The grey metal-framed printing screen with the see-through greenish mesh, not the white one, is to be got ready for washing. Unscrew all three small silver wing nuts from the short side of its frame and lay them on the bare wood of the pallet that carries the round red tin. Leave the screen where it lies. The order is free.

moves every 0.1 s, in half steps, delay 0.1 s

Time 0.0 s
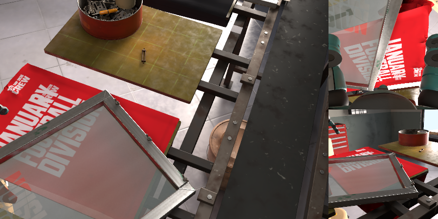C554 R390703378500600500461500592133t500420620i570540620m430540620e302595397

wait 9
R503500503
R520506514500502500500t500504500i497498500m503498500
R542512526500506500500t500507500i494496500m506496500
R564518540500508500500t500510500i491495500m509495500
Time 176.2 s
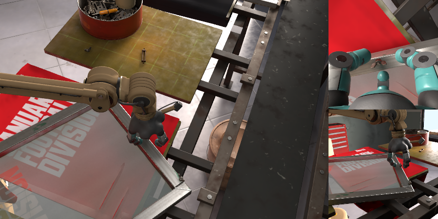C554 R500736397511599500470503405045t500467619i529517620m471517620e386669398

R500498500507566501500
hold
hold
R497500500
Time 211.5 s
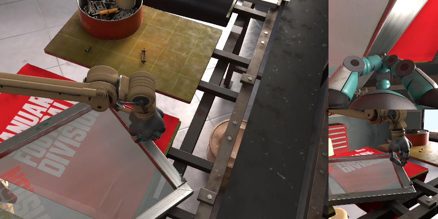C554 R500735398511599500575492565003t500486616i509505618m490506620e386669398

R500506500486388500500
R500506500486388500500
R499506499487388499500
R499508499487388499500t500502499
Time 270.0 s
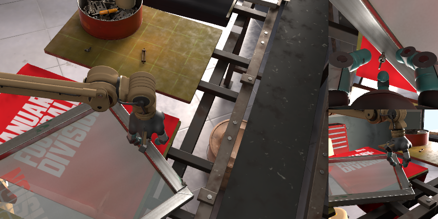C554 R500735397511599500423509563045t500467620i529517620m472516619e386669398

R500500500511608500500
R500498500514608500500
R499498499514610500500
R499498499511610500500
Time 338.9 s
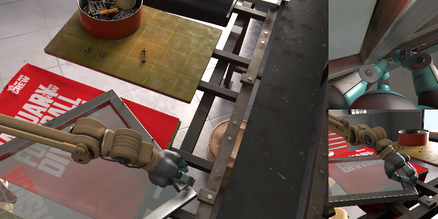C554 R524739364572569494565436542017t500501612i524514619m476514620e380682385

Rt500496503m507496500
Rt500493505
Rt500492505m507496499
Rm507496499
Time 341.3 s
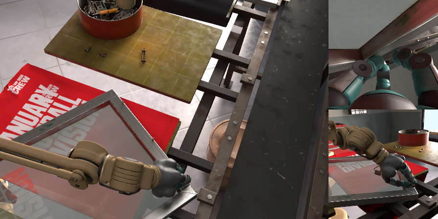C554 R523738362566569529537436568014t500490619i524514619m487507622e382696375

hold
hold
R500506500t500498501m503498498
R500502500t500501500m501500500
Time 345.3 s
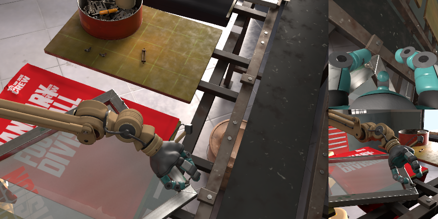C554 R527729362574553460470472409045t500467619i529516619m472516619e380680391

R500502500499532501500
R499504501499532501500
R499504501497528500500
R499508501499518499500
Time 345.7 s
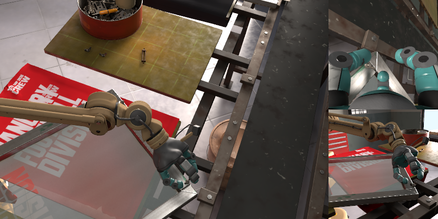C554 R527730362563554444451471418045t500467619i529516619m472516619e384691395

R499514499
R499518499
R497518500
R499510501
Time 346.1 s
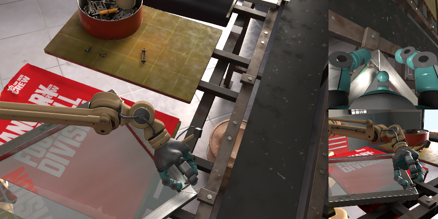C554 R527734362560553440446471421045t500467619i529516619m472516619e385698397

hold
hold
hold
R503502500499498501500
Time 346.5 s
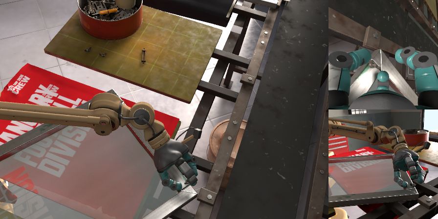C554 R527734362560553440446471421045t500467619i529516619m472516619e385699397

R504504501499496501500
hold
hold
hold
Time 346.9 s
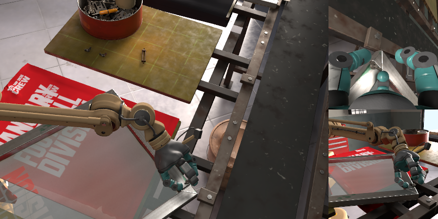C554 R528735362561553441448471420045t500467619i529516619m472516619e386700397

hold
Rt500507500m507496500
hold
Rm507496500
Rm507496500
Rm507496499
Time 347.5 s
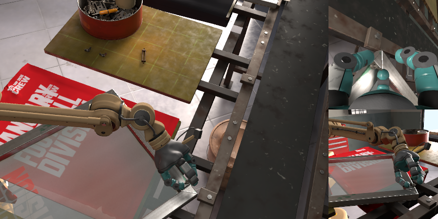C554 R528735362561553441448471420037t500473620i529516619m477513620e386700397

Rt500502500m507496499
Rt500503500m507496499
Rt500504499
Rt500504499m507496499
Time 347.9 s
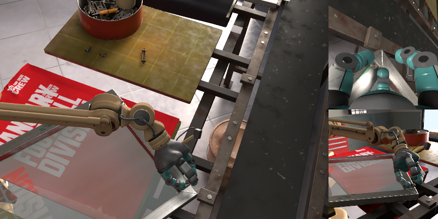C554 R527735362561553441448471420035t500473620i529516619m479512622e386699397

Rt500504498
hold
hold
R500500500500484500500t500496501m507496498
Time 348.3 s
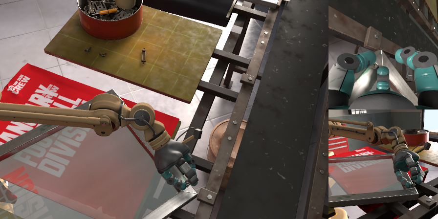C554 R527735362561553441448471420030t500477619i529516619m482510622e386700396

R500500500500470500500t500496501m507496498
R497498497500464500500t500497501
R499498499501462499500m506496497
R499498499503462500500m506496497
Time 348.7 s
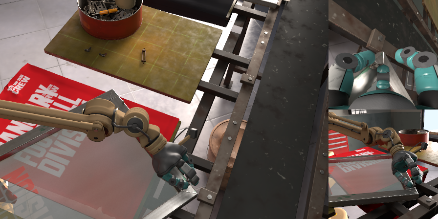C554 R527735362571553454465470411030t500474620i529516619m486508622e382685393

R499498499501464501500m506496497
R500498500500462500500m506496497
R499498499500462500500m504498498
R499498499501462499500m501499499
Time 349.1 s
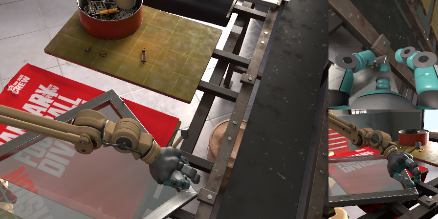C554 R527735362581553475491470405028t500474620i529516619m488507621e379679388

R499498499503462500500m499501501
R500498500501462501500m493504503
R500498500500462500500
R500500500500462500500
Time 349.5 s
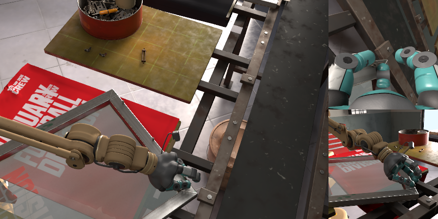C554 R527735362584554498516471406028t500474620i529516619m488507621e378680382

R500502500500462500500m493504503
R500502500500462500500
R500500500501464499500
R500500500503478500500
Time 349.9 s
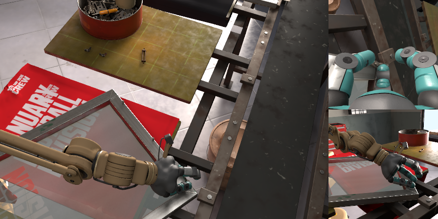C554 R527735362583554517538470412031t500474620i529516619m484509623e379684378

R500500500
R499500501500498500500m496502501
hold
Rm496502501
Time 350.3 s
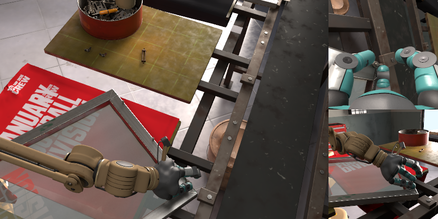C554 R527735362581553526546471416032t500474620i529516619m482510624e380688376

Rt500499500i495497500m495503499
Rt500495500i499499500m490506493
Rm486508493
Rm489506497
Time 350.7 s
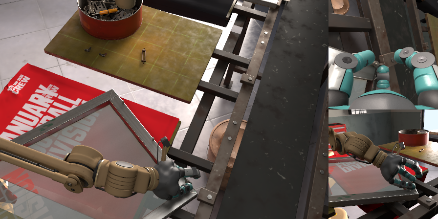C554 R527735362581553526546471416034t500471620i526515620m480512621e380688376

Rm495503500
Rm498501502
R500500500
R497492500
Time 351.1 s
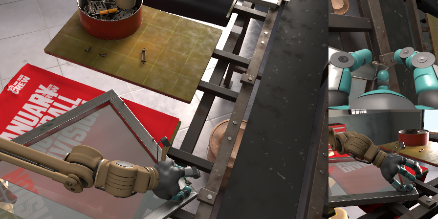C554 R527735362581553526546471416041t500469620i527516619m474515619e380688376

R496484499m498501501
R491480497
R491480497m499500500
Rm501500500
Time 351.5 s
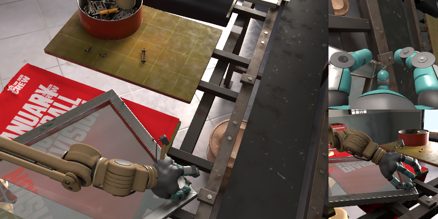C554 R525731361581553526546471416042t500469620i527516619m472516620e379684376

hold
hold
R501498501489508500500t500504500i497498500m503498500
R503498503477514500500t500505500i496498500m505497500
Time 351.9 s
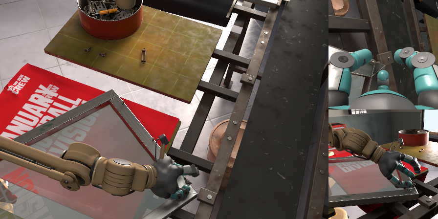C554 R526731361581553525546470416042t500469620i527516619m473516620e378684376

R503498508470518499500t500505500
R503498506470520499500t500506500i496498500m505497500
R503498506472520498500t500505500i496497500m505497500
R504498504472520498500i496497500
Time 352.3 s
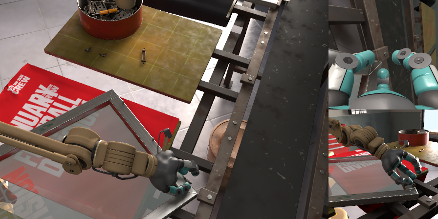C554 R526731362583556504535454418031t500475620i523514620m478513620e378679381

R506498506470520499500t500502499i498499499m503498498
R506500506473518499500t500506497i493496496m508495495
R503508506482512499500t500501500i498499500m501499500
R499516501
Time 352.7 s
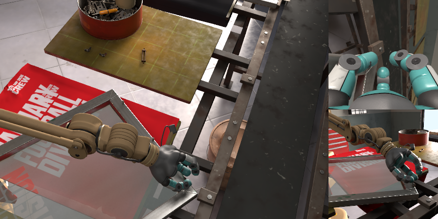C554 R527732363582553482524438426019t500480618i518510618m484509618e378678387

R499520499
R500518500
R500512500t500499500
hold
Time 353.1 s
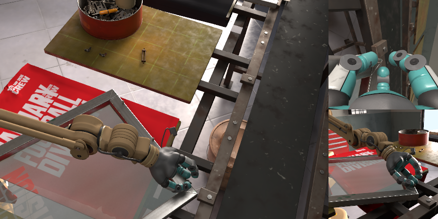C554 R527735363582553481523437426022t500479620i519511620m482511620e379679387

hold
hold
Rt500502500i498499501m502499502
R499500501t500505500i495497503m506497502
R499502501i494497502
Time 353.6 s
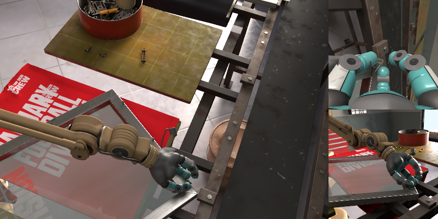C554 R527736363582553481523437426021t500479620i519511622m482510622e379679387

R500502500t500505500i494496500
Rt500502499i495497498
R499500499500498500500t500504497i492496496m507496496
R499500499500486500500
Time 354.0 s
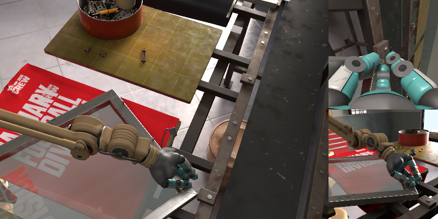C554 R527736363582553481523437426012t500483620i514508622m486508623e379680387

R497500497500474500500t500504498i495497497
R497498497500468500500t500506498i496497497m506497496
R497498497500466500500t500506499
R496500499500464500500t500507498i496498498m506497497
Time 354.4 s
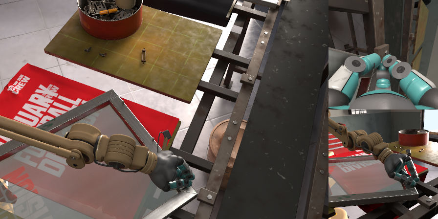C554 R527736363584553496536437431003t500485619i508505619m490506620e378679384

R497500497500464500500t500505498
R497500497501464499500t500506497i495497497m505497497
R497500497501464499500t500501501i502501502m498501501
R497500497500464500500t500498501i504502503m497502502
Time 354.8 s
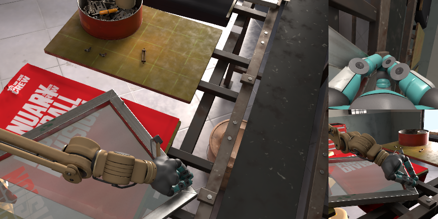C554 R526736363582553520554437444001t500487619i508505619m491505620e379684378

R499502499501472501500
R499502499501486501500
R500500500500494500500m498501501
R500500500m498501501
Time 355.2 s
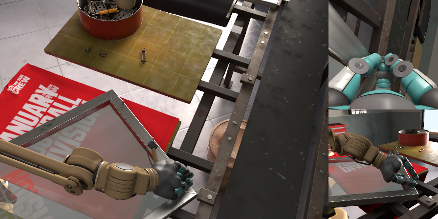C554 R526736363579553530561437451006t500485620i511506621m488507621e380688375

hold
Rt500498499i502501501m496502501
Rt500492499i504503501m494504502
Rt500490498i509505500m488507500
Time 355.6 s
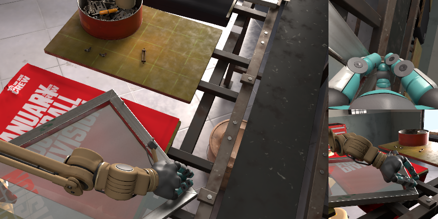C554 R526736362579553530561437452010t500483619i513507621m487507622e380689375

Rt500492499m486508499
Rt500497500i505503498m490506498
R499494501t500499502m498501498
R496484499t500500502m502499499
